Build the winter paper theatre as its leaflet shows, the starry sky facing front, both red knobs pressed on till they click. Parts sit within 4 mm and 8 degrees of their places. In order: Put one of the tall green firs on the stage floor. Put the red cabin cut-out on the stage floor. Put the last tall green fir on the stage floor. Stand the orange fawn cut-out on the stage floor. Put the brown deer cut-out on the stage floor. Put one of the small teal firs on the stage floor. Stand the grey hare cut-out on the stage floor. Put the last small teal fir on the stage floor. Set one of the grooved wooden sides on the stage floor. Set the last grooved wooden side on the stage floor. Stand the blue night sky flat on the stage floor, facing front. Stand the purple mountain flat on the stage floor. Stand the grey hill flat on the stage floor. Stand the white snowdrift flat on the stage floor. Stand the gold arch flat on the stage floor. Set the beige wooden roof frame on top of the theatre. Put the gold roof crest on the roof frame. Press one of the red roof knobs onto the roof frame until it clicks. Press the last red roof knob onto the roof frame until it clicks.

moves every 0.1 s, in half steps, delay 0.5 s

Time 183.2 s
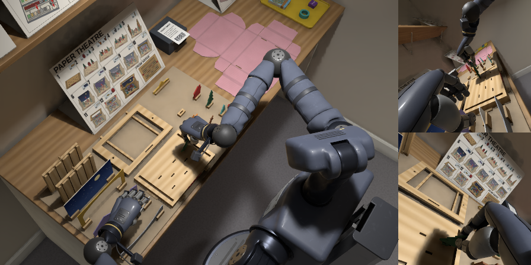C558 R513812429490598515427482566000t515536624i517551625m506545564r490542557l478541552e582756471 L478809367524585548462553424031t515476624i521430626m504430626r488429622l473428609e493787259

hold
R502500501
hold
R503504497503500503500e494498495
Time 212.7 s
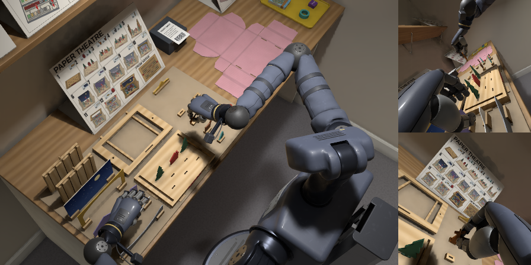C558 R517797442481595525426470560000t515538624i517553626m506545564r490542558l479541552e596755477 L478809367524585548462553424031t515476624i521430626m504430626r488429622l473428609e493787259

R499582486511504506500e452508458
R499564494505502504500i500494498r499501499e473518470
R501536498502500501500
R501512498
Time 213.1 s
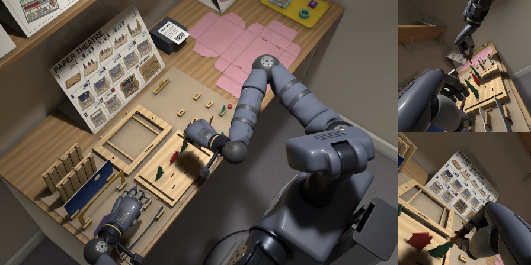C558 R513806422476589539430457557000t515538624i517553626m506545564r490542558l479541552e568761462 L478809367524584548462553424031t515476624i521430626m504430626r488429622l473428609e493787259

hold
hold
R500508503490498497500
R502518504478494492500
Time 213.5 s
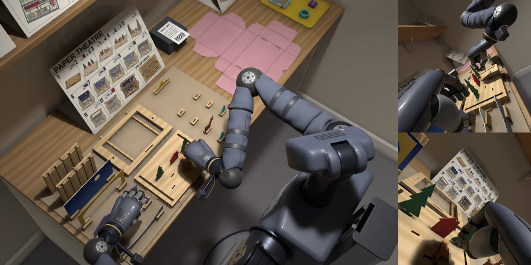C558 R513821419474585545434450556000t515540623i517550625m506545564r490542557l479541552e561763456 L478809367524584548462553424031t515476624i521430626m504430626r488429622l473428609e493787259

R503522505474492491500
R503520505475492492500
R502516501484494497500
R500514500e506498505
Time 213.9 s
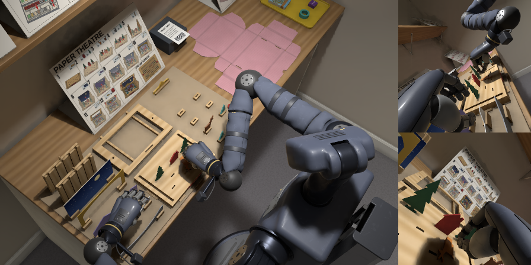C558 R513822419473585545434450555000t515540624i517550625m506545564r490542557l479541552e561764455 L478809367524585548462553424031t515476624i521430626m504430626r488429622l473428609e493787259

R501510498e497498497
R501508498e498504499
R507508495
R511506493
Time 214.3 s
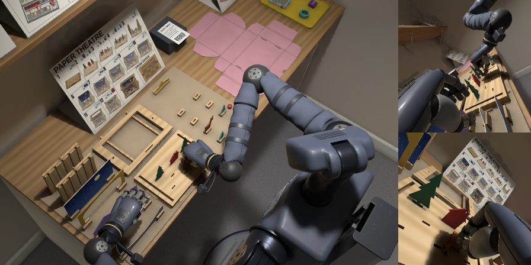C558 R513827419477593528428464560000t515540624i517550625m506545564r490542557l479541552e568765462 L478809367524585548462553424031t515476624i521430626m504430626r488429622l473428609e493787259

R516506490
R520506485
R521506484500500497500
R520504485
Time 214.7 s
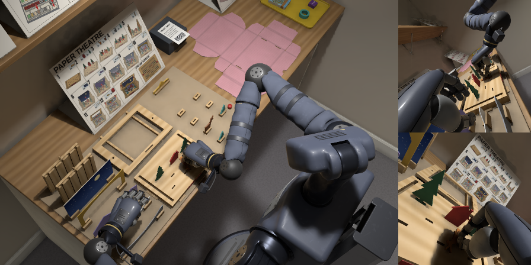C558 R513828419476594526428465559000t514541623i517551625m506545564r490542557l479541552e569764463 L478809367524584548462554424031t515476624i521430626m504430626r488429622l473428609e493787259

R519504487
R516504490
R511502493
R505496497e494490498
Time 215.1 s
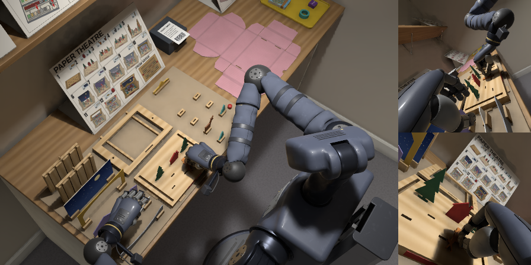C558 R516829417476594526428465560000t514543622i516552626m506545564r490542557l479541552e569766462 L478809367524584548462554424031t515476624i521430626m504430626r488429622l473428609e493787259

R501478498
R497464500
R497474503
hold
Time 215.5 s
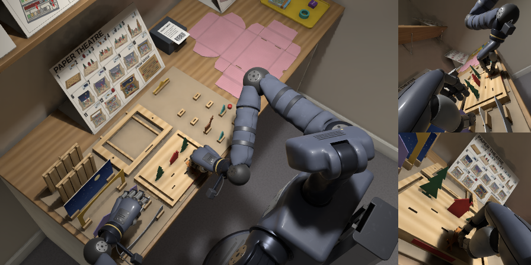C558 R520829414477594526427466560000t514543622i516552626m506545564r490542557l479541552e568768461 L478809367524584548462553424031t515476624i521430626m504430626r488429622l473428609e493787259

hold
R500500500
hold
Lt500504501i499495501m500504498r500501500
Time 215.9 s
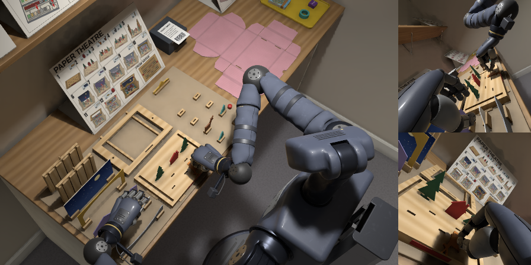C558 R520824414477594526427466560000t514540623i517551625m506545564r490542557l479541552e568765462 L478809367524584548462554424031t515476624i521430626m504430626r488429622l473428609e493787259

Lt500515502i498483502m501517486r501513493l501506499
Lt500527501i496473500m501523469r502528475l505522490
Lt500530498i495472497m501518461r502527459l506531472
Lt500521496m501509469r502514457l505525459
Lm501503485r501503472l502510467
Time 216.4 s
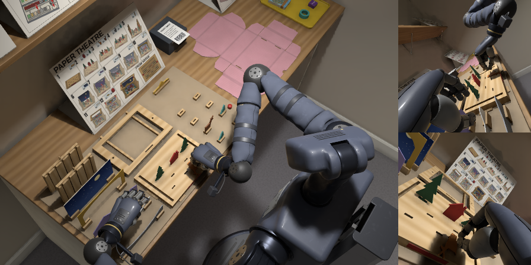C558 R520823414477594526427466560000t514540623i517551625m506545564r490542557l479541552e568764462 L478809367524584548462553424031t515476624i521430626m504430626r488429622l473428609e493787259

Lm501502493l500501481
Lm500500495r500499497l500499493
Lr500500499l500499497
Lr500500499
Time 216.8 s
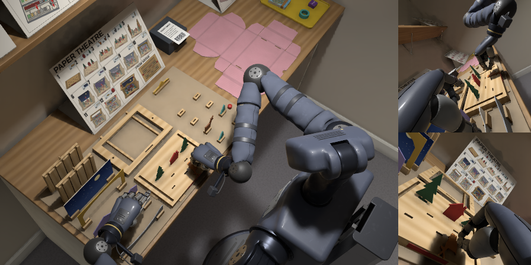C558 R520823414477594526427466560000t514540623i517551625m506545564r490542557l479541552e568764462 L478809367524584548462553424064t515506625i516399625m505455587r490460586l478457588e493787259

Ll500500499
hold
Lt501498501i500501500
R502498504500490503500t501502499i500497498m500500501r500500501l500500501 L511494515495504503500t501485502i500509501
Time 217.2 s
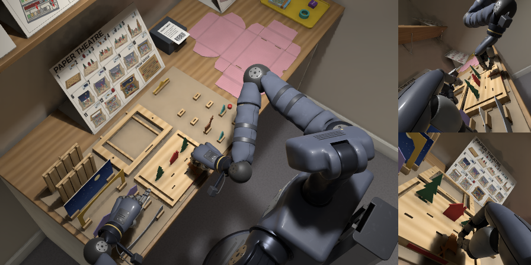C558 R520823414477594526427466560000t514540623i517551625m506545564r490542557l479541552e568764462 L478809367524584548462553424071t515512623i515396624m506457575r490460567l479461561e493787259

R507496511499476504500t501494500i499506500m500499505r500500502 L529488537488510508500t500483500i500512501
R512494520498466506500t501487501i499516501m500498508r500498506l501498505 L546488557484514513500t500487498
R515494523498462506500t500485501i498518501m500500505r500499504l500499503e569460542 L559496573483514514500t500492493i500504498
R515494523498462506500m500501504e578460544 L564504577483514514500t501490486i500507489
R513492522498464506500t500495500m500500502r500500502l500500502e592470543 L562510575484514513500t500491485i500510483
R515492520498464506500m500500502e610492542 L562516575484516513500t501489489i501509484
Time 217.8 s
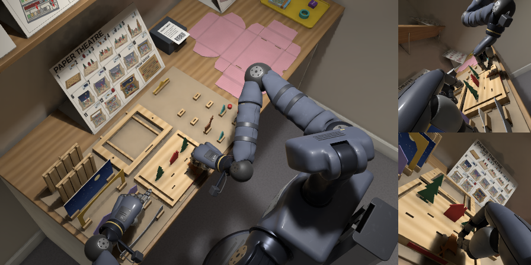C558 R520823414475594525424465555000t514539623i517551625m506545565r490542558l478541552e569764463 L480809369523586545460551424058t515503625i515405627m506456574r490460566l478461560e492787260

R515492523498462506500r500500502e627512535 L564518577484514513500t500496496i501509492
R515492526498462506500m500500501r500500502l500500502e627510525 L564520577484514513500t500496499i500504498
R515492526498464506500e622506513 L564526574484514513500t500497500i500505500
R514492524498464506500e608504504 L560532571483514514500t500497499i500502499
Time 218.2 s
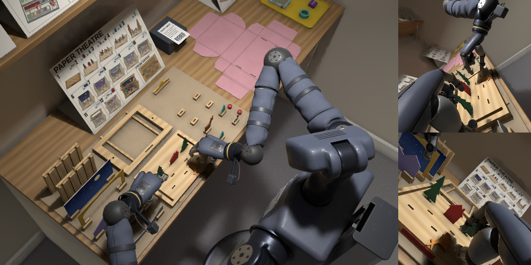C558 R523822419465593515414462533017t515525624i515569626m506544572r490541562l478540556e584755472 L492809384518593530447535423036t516487614i515417620m506456574r490460566l478461560e485791275

R512492526498462506500r500499501l501499501e593496497 L559538567483516514500t501492498i502508497m500500497r500499498l501499498
R511492527498462506500e575486495 L549546557484514513500t500501499i500502499m501500500r499500500l501500500
R512492526498464506500 L535550542487512513500t500496499i501507499m500500499r500500499l500500498
R512492526498464506500 L521538525491510508500t500502501i499497502m500500502r500500501l500500501
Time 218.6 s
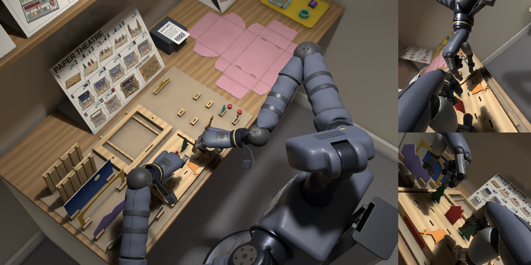C558 R526820423459591503409459508018t515524624i515570626m506544574r490541565l478540559e609755480 L506814401512598516435520427024t516480607i516426608m506456574r490460566l478461560e479794299

R511492525498464506500 L508516509
R512492523498462506500 Lm500500501
R514492524498462506500
R515492526496464505500
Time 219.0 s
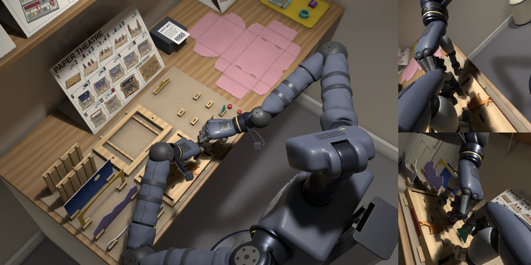C558 R528818429456589490413455483018t515523624i515570626m506544574r490540566l479539560e629754480 L517823414503600502426503433017t517476606i517431606m506456573r490460565l479461559e480795322

R514492527496464505500
R521486541499468504500
R534478559500478503500
R540474567499490502500
